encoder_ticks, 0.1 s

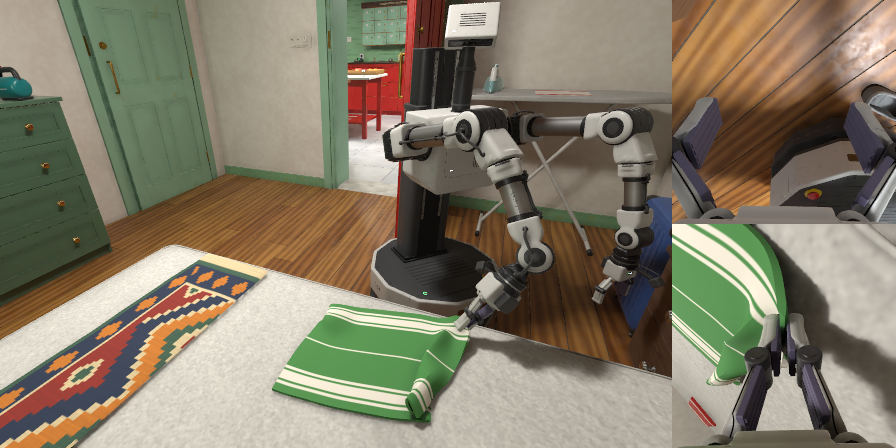R joints 112 -1 74 -43 -58 -134, 620 -364 550, -14 -59 -80, 20 77 -60, 4. L joints 107 0 90 0 -17 0, 563 249 407, 0 0 -100, 0 -100 0, 96. Torso joints 325. Camera 1101 -828 1122, -85 29 -45, 33 94 -3
3327,2032,2887,1560,1390,519,4,3265,2048,3069,2044,1855,2052,96,325

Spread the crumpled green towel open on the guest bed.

3327,2031,2885,1562,1388,518,44,3265,2048,3069,2044,1855,2052,96,325
